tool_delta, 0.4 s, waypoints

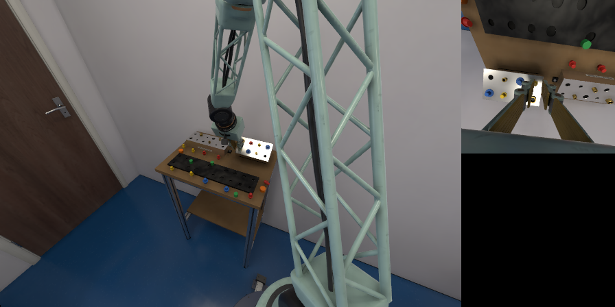R 34 539 725, 21 86 46, -91 1 41, 22. Base. Head -21 39. Camera 1523, 0 63 78, 100 0 0

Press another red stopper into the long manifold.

R506526492500516500506 B500500500 E500500
